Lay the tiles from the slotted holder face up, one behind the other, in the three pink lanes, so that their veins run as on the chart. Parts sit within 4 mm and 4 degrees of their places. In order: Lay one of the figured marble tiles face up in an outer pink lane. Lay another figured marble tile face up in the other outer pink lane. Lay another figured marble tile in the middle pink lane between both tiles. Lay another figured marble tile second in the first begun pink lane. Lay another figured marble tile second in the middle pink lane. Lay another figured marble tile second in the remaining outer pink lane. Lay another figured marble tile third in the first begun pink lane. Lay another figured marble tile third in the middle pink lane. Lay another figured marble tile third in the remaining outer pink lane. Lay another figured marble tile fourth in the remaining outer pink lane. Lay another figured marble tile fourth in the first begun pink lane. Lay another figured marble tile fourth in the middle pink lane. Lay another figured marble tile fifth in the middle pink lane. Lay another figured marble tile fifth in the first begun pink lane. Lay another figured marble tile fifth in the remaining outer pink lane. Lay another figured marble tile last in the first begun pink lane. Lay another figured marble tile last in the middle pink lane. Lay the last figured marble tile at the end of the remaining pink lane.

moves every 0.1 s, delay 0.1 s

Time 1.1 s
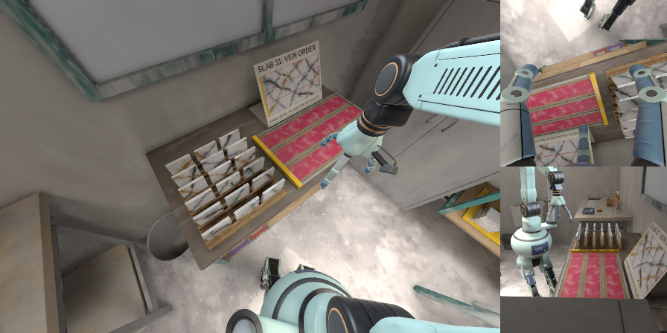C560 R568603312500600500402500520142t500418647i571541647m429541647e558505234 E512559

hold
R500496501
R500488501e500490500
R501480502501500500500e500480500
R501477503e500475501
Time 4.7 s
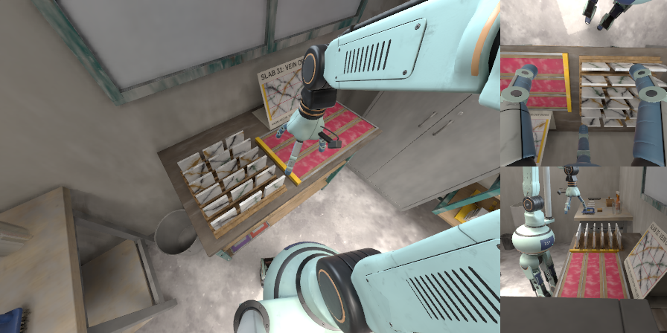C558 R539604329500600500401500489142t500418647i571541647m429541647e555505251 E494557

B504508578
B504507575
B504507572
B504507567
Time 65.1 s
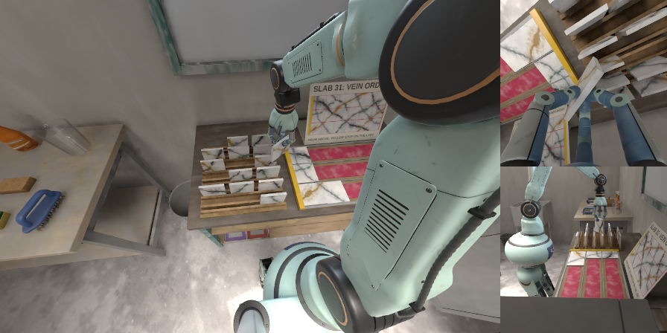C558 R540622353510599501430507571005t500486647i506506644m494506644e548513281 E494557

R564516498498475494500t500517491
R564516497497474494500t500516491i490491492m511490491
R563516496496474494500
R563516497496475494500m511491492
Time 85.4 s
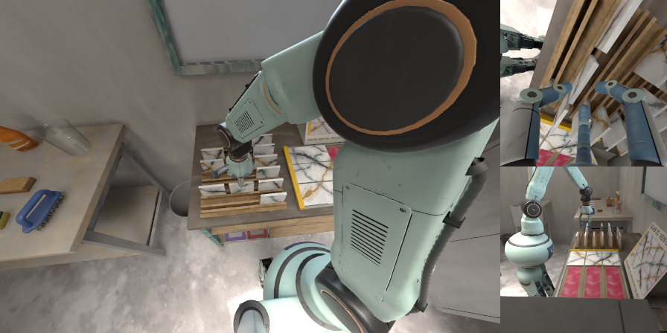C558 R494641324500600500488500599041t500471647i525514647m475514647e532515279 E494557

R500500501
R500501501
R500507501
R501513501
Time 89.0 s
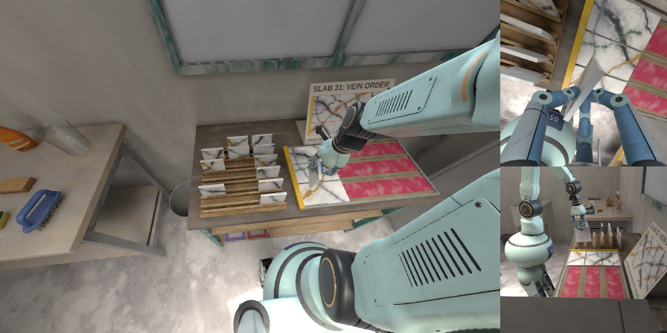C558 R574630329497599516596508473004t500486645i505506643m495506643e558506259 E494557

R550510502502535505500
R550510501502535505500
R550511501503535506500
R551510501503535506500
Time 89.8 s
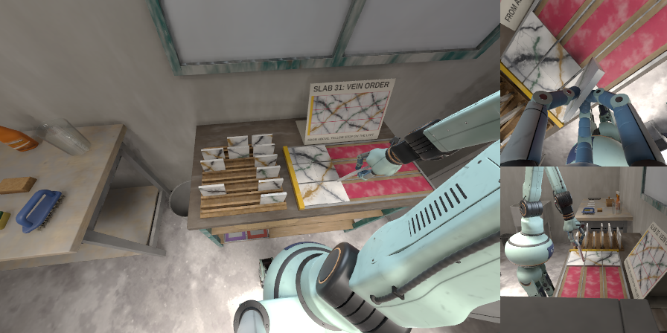C558 R616640331496597525525525406004t500486645i505506643m495506643e577512274 E494557

R527516501501518504500m521485482
R515514501500510502500
R507510500500505500500
R502505500
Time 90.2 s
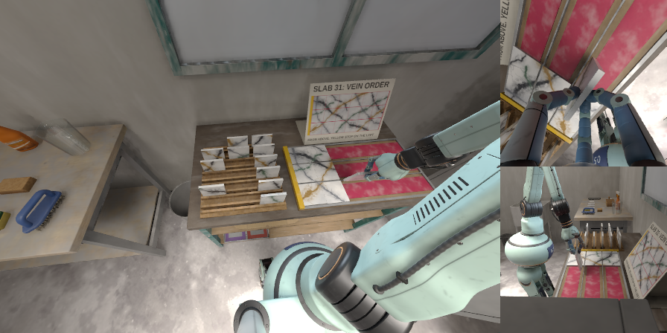C558 R622645331497597526511526404004t500486645i505506643m495506643e584516278 E494557

hold
hold
hold
R499504499503499500500
R497508498504498499500
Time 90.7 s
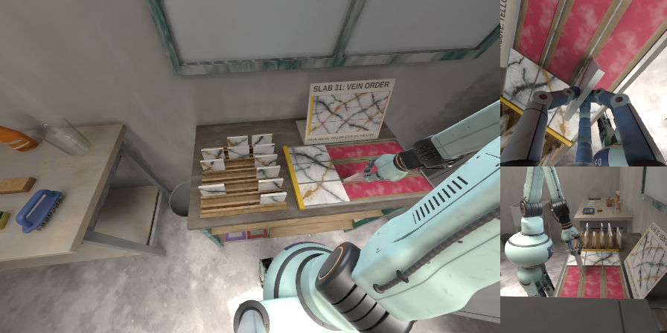C558 R621646331497596527512527405004t500486645i505506643m495506643e585516279 E494557

R496509498503499499500
R494508500
R495507501
R497507500t500517490i485489488m516488487
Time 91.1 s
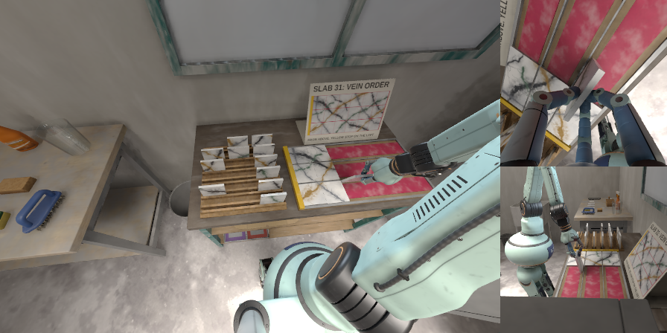C558 R620649331498595530513530405004t500486645i505506643m495506643e585517280 E494557

R498506497503500501500t500506498i494496497m506496497
R499506495506500501500t500499500i501500500m499500500
R499508492510499502500t500497500i502501500m497501500
R500508490512499502500t500495500i504502500m496502500
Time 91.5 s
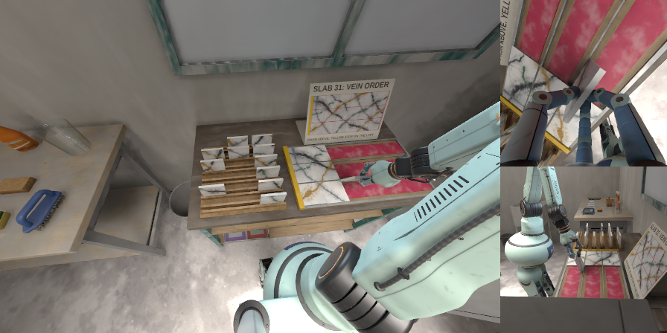C558 R619652329496592539512539409009t500484646i507508643m493507644e588518279 E494557

R502504490508500500500t500482500i518509502m483508502
R502502491502501500500t500477500i528513502m476512502
R501504491t500484500i530513501m479510502
R501507490498500501500i525509499
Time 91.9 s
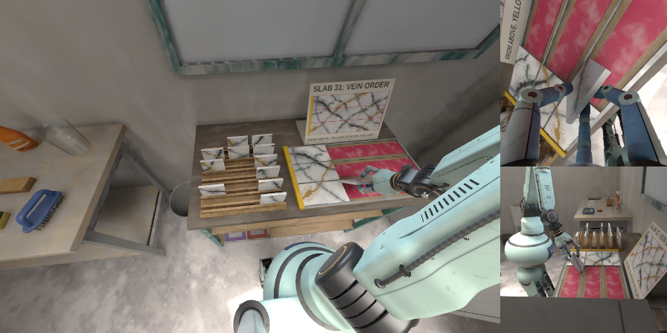C558 R620653325496589545511545411054t500463646i530520646m473517646e592518277 E494557

R501511490t500500501i517505499
R501515491498501500500i509502500
R501517493i503499501
R501517495i498497501
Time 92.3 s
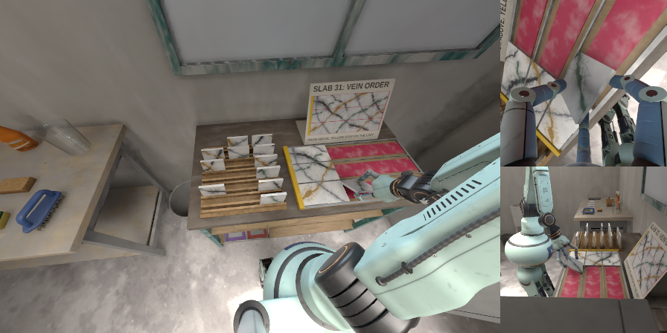C558 R620659321495590542510543410069t500462647i545525645m468519646e596522279 E494557

R501515497i495495502m499499501
R501512497i493494501
R501508496i492494501
R501504494i491494500
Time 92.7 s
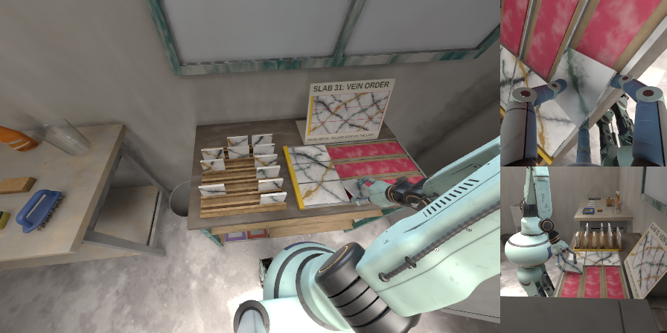C558 R621665319496591542510542410066t500463647i541522647m466519647e601525281 E494557

R501502493i491495500
R500500494i492495500
R500499494i494496499
R500500493
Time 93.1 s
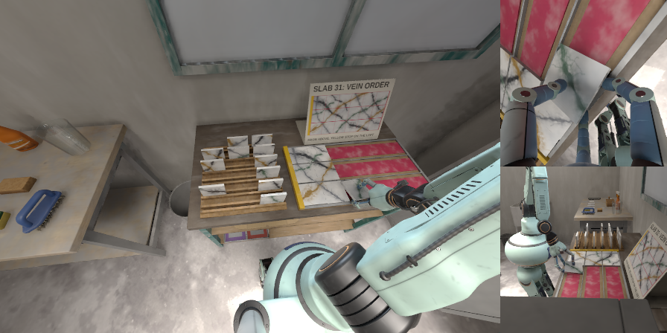C558 R621665316496591542510542410059t500463647i532518647m467519647e602525280 E494557

R500500493i499499499
R501500494i502502500
R500500499
R499500504
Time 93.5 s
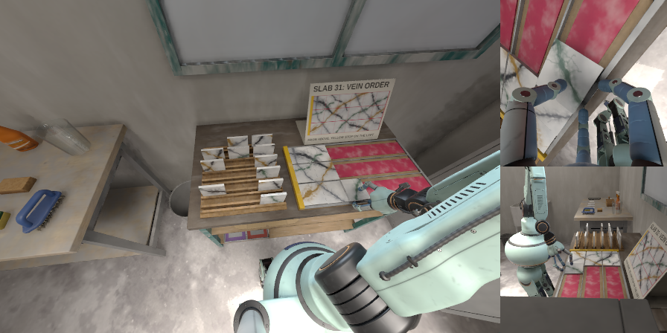C558 R621665314496591542510542410059t500463647i532518646m467519647e602525279 E494557

R499500506
R500500506i501501500
R500500505
R499500504
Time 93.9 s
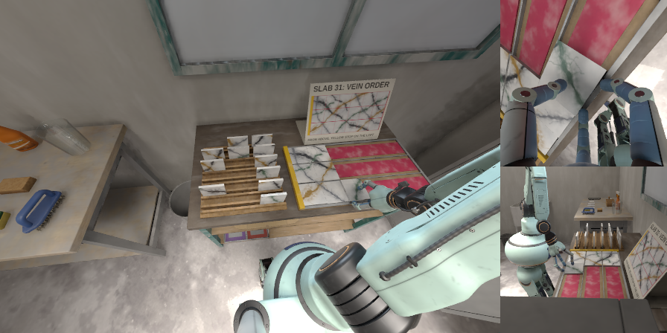C558 R621665316496591542510542410060t500463647i533519646m467519647e601525280 E494557

Rm501500499
hold
Rm501499499
hold
R500499500
R500494497m500498500
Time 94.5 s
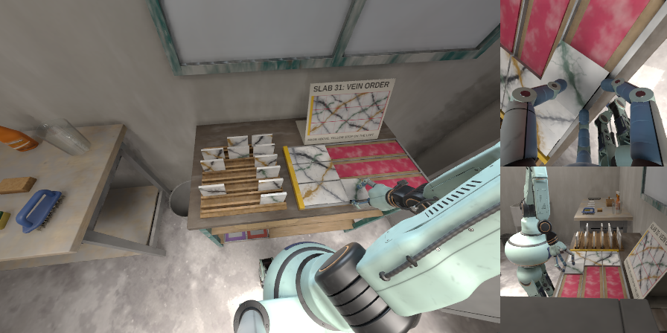C558 R621665317496591542510542410060t500463647i533519646m467520646e601525280 E494557

R500489496t500499500
R498488500498499499500m499500500
R495491507495498497500t500497500i502501500m498502500
R493495512493498496500
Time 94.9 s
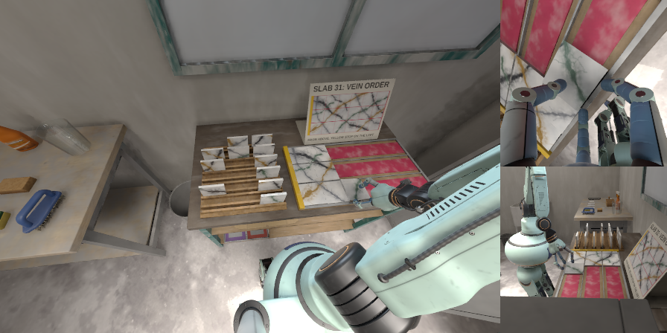C558 R620661317497592540512540409060t500462647i533519646m467518646e596521279 E494557

R492499513493498495500
R493500513492498495500
R492500513492498495500
R492500513492497495500
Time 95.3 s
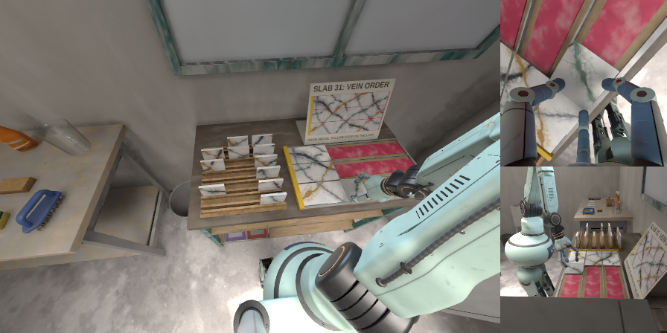C558 R617660322502596529517529406064t500460647i535520646m466520646e589520283 E494557

R492500513492497495500
R493500513493498495500t500499500i502501500m498501500
R494502512494498495500
R493503512493498496500i501501500
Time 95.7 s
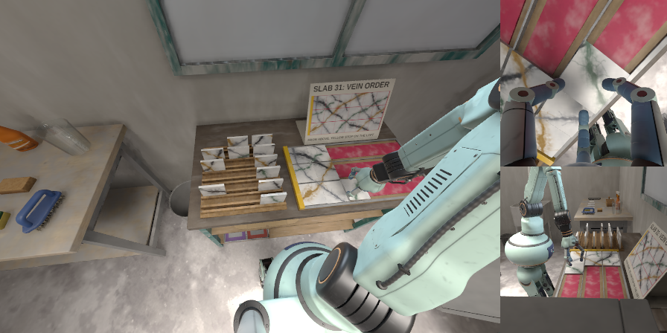C558 R614661328510598518523515404066t500459647i536521646m464521646e584521288 E494557

R493503512493498496500t500499500
R493504511493498496500
R494504510494499496500
R497507506496499497500
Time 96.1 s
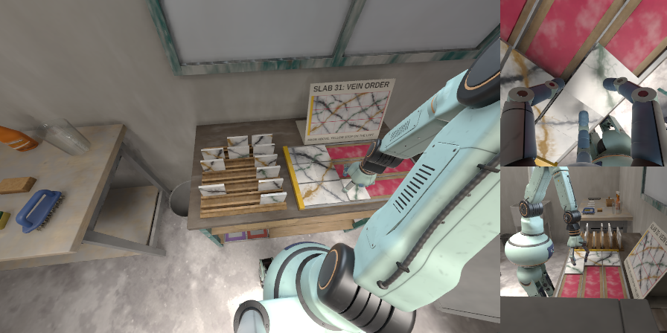C558 R611662332514599509527505404067t500458647i536521646m464521646e580523294 E494557

R500510502
R504507501
R507502501
R508499501
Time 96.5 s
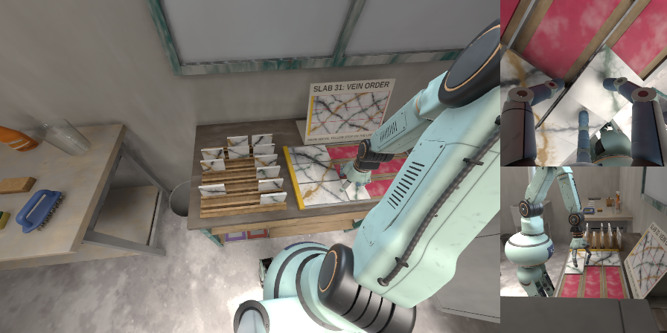C558 R612665333516598507527502404067t500458647i536521646m464521646e581526296 E494557

R507499500
R505500500
R504500501m502500501
hold
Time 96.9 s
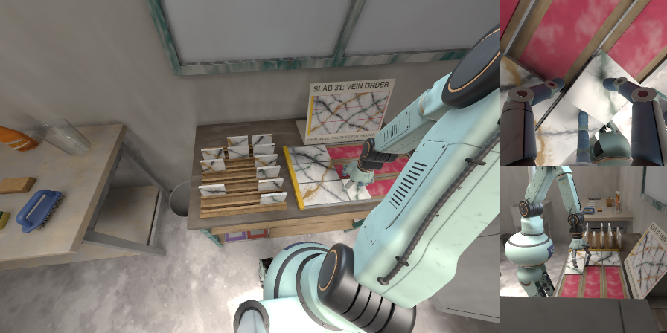C558 R614665333516598507527502404068t500458647i536521646m462521646e583526296 E494557

hold
Rm501500500
hold
R500499500
R499493499
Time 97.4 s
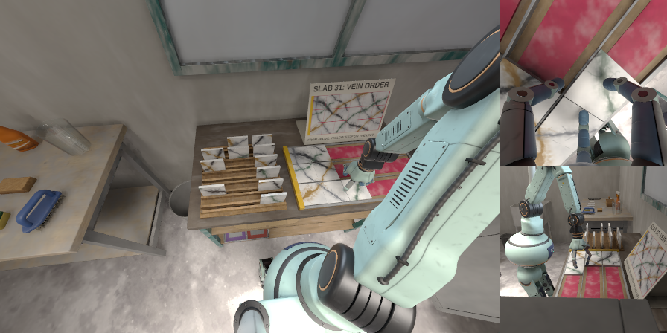C558 R615665334516598507527502404067t500458647i536521646m464521647e583526296 E494557

R498487499t500505500i496498500m504497500
R498487500t500506499i494496499m507496498
R497491502499498500500t500503500i498498500m503498500
R491491506498492500500t500505500i496498500m504497500
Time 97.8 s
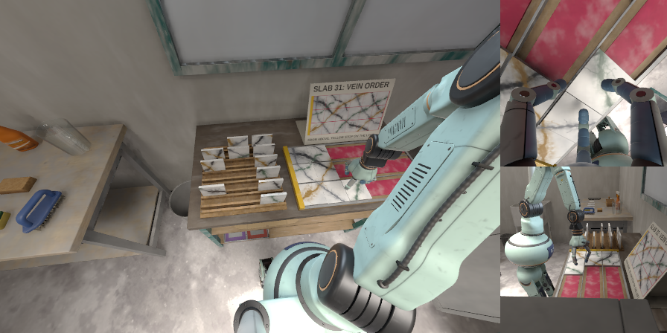C558 R613659334516598507530501405057t500463646i532518646m469518646e580523293 E494557

R483490510497485500500i497498501m503498501
R475489516496478500500t500505500m504498500
R469490520495472500500t500505500i496498500m505498500
R465491522495468500500t500504500i495497500m504498500
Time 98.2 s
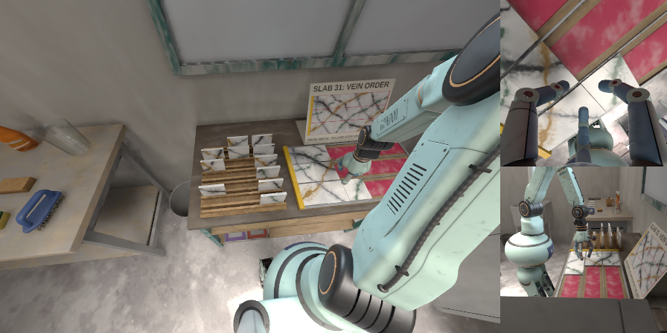C558 R603655340515599506557496418048t500468647i529517647m472516647e574521293 E494557

R463493522495466501500t500505499i493496498m507496498
R461493522495466501500t500501500i498499500m501499500
R461493523495466501500
R461492524495466501500
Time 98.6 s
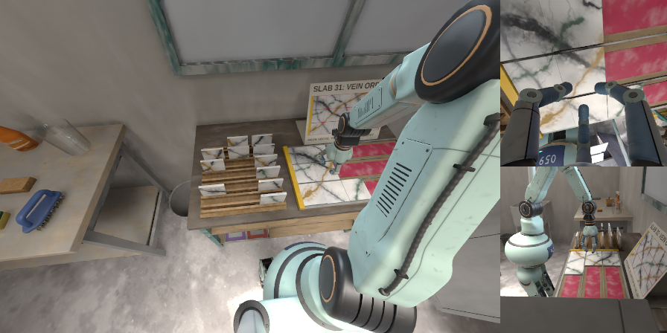C558 R586652350512599505590491458040t500472646i525514646m476514646e566521295 E494557

R461493524496466501500
R461493523496466501500
R461493523496465502500
R462493523497465502500
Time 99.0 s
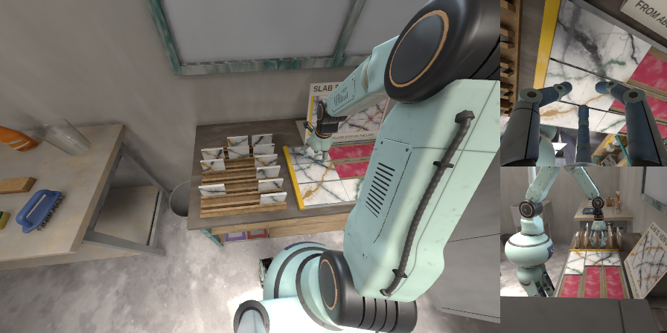C558 R569649360509600503599491510042t500471646i525515647m475514647e559523299 E494557

R463493524497466502500
R462493524497466501500
R462493523497465501500
R462493522497466502500
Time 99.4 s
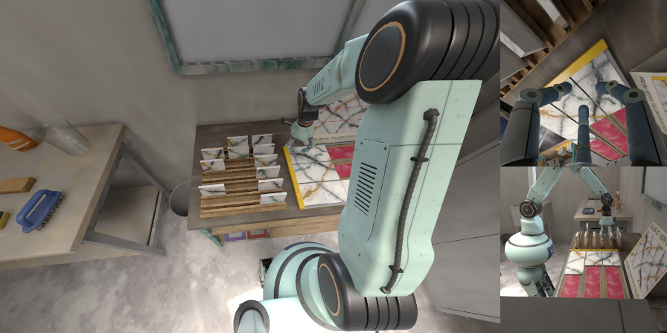C558 R552645370506600502581494559042t500471646i525515647m475514647e552526303 E494557

R462494522498466502500
R463494523498466502500
R462494524498465502500
R461495523499466502500
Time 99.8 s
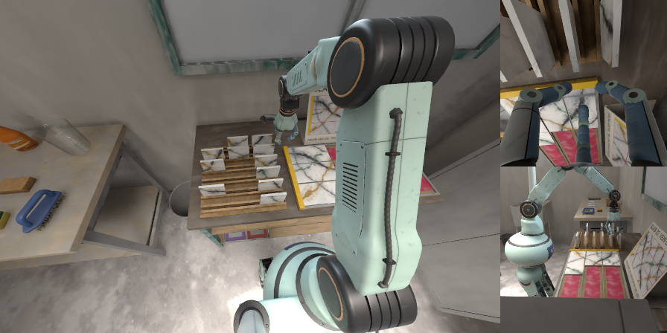C558 R535643380503600500540498591042t500471646i525515647m475514647e545532308 E494557

R461495522499467502500
R466495519499471502500
R472496516499476502500
R481499511500483501500
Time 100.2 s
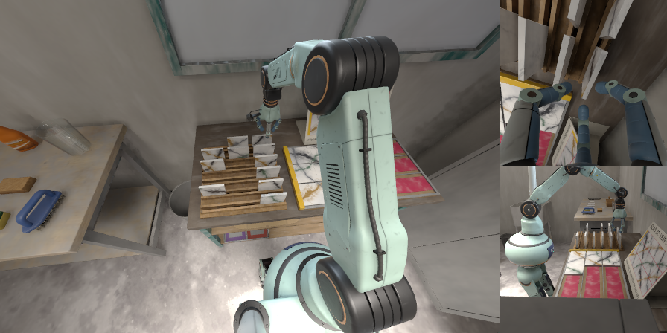C558 R520640388501600499497501600042t500471646i525515647m475514647e539539313 E494557

R490502505500491501500
R496501502
R499501501
R500500500501500500500
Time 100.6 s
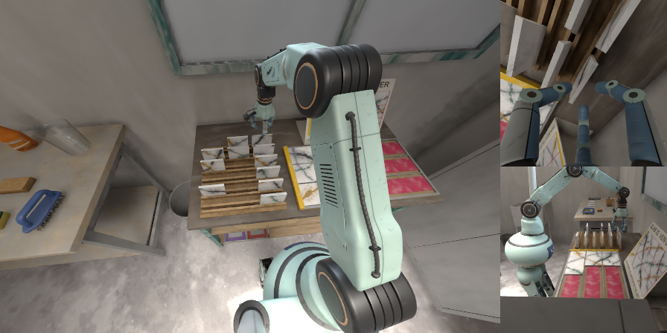C558 R517641390500600499489501599042t500471646i525515647m475514647e537540315 E494557

R500500500
R500500500500500500500
hold
R500501500
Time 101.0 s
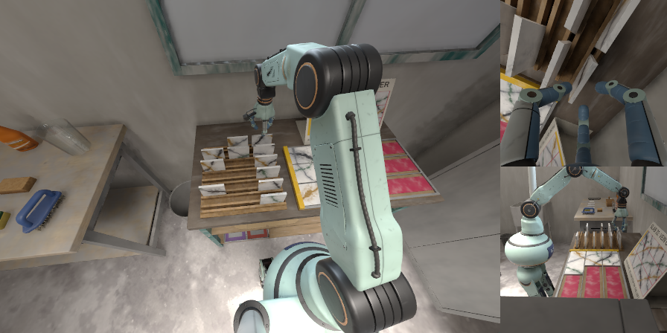C558 R517641390500600500489500599042t500471646i525515647m475514647e537540314 E494557

R500506500
R501513500
R501519500
R501522500t500504500i496498500m504498500
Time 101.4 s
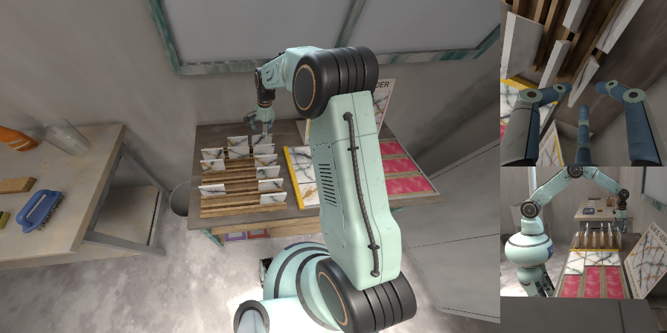C558 R517647390500600500489500599041t500471647i525515647m475514647e537542316 E494557

R500518500t500512500i490494500m511494500
R500511500t500512500i490494500
R500505500t500512500i489494500m511494500
Rt500502499i497498498m503498498
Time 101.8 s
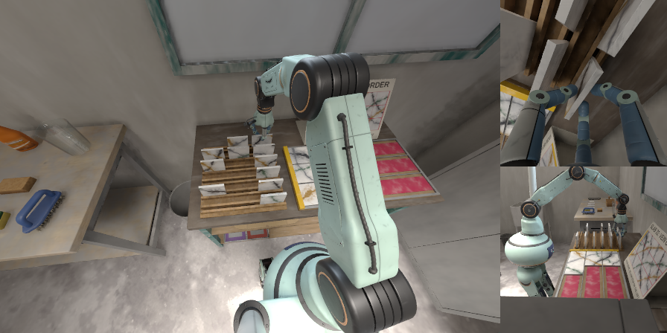C558 R517652390500600500489500599018t500484647i515509647m485509647e537545318 E494557

Rt500509496i488493494m512493494
Rt500517490i480488486m521487485
Rt500524486i474484480m527484479
R500496500t500524486i481486485m519485484
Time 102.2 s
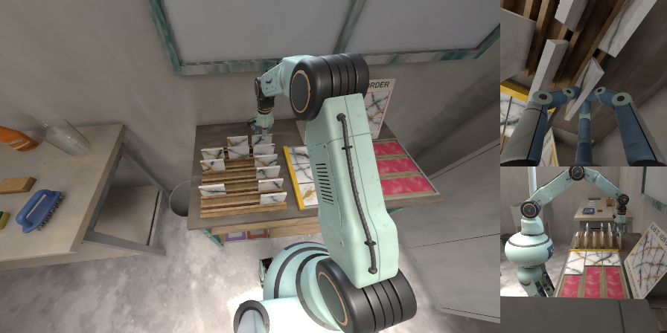C558 R517652390500600500489500599005t500486646i506506642m495506643e537545318 E494557

R500490500m517485486
R500478500i481486484
R501466500
R503456498500499500500t500522487m520485483
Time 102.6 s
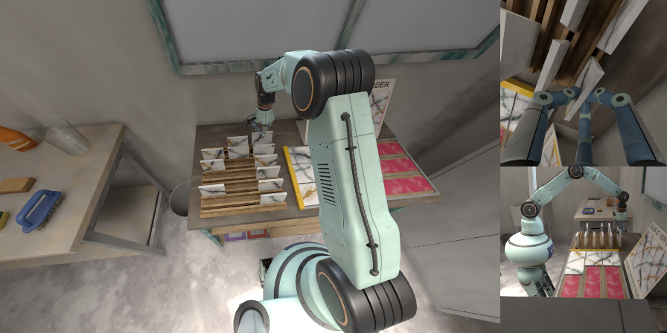C558 R518641390500600500488500599004t500486646i506506642m495506643e538541315 E494557

R507450496500497500500
R518454493500493499500
R531465490500488498500
R546480487499482496500
